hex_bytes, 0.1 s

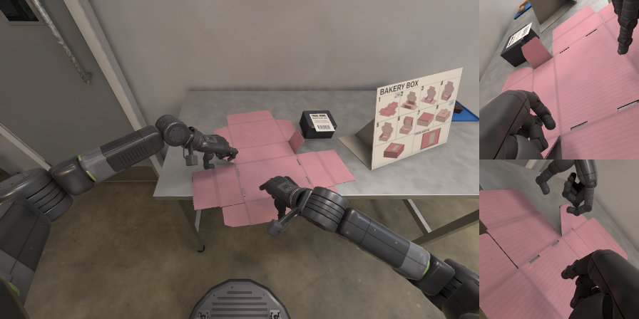R 96 535 283, -4 99 14, -49 -14 86, 64, tips 16 -6 124, 15 101 125, 6 44 74, -10 40 66, -21 39 60. L -63 524 422, 7 100 4, -91 8 -41, 30, tips 16 -15 109, 16 -77 109, 6 -43 74, -10 -41 66, -22 -39 60. Base. Head 0 48. Camera 1397, 0 76 65, 100 0 0

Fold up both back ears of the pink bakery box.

7498577EC86983972051D8008008008008008008008008008008008008008008007AC7E97D08247FA7CBB798057E67F77FD817802800800800800800800800800800800800800800800
